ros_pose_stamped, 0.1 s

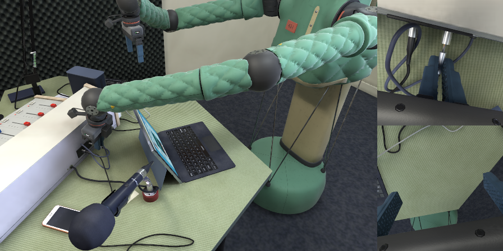R 808 -258 261, 0 0 -100, 0 -100 0, 110. L 1063 -23 54, 9 -20 -97, -79 -62 5, 7. Camera 1155 791 725, -39 -69 -61, -87 50 0
right_pose: {position: {x: 0.8079, y: -0.2583, z: 0.2610}, orientation: {x: 1.000, y: 0.000, z: -0.001, w: 0.001}}
right_gripper: {position: 0.1100}
left_pose: {position: {x: 1.0628, y: -0.0233, z: 0.0540}, orientation: {x: 0.895, y: -0.432, z: 0.087, w: 0.072}}
left_gripper: {position: 0.0074}

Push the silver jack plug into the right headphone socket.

right_pose: {position: {x: 0.8081, y: -0.2580, z: 0.2610}, orientation: {x: 1.000, y: 0.000, z: 0.000, w: 0.001}}
left_pose: {position: {x: 1.0650, y: -0.0251, z: 0.0548}, orientation: {x: 0.894, y: -0.433, z: 0.088, w: 0.073}}
left_gripper: {position: 0.0001}
